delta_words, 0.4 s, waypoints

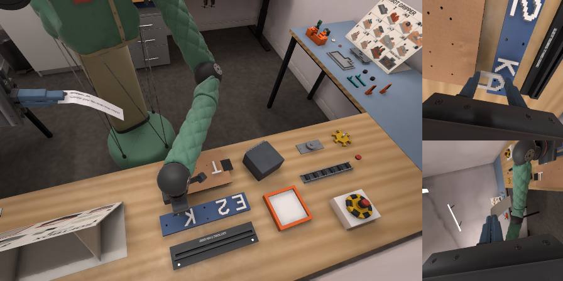R -305 337 330, 94 20 28, -19 98 -6, 0. L -76 751 241, 1 100 -1, 29 -1 -96, 53. Camera 823, 3 83 56, 100 -4 0

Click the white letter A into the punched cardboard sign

R near 1 open 1 L right 55 down 1 away 97 tipaway 0 close 10
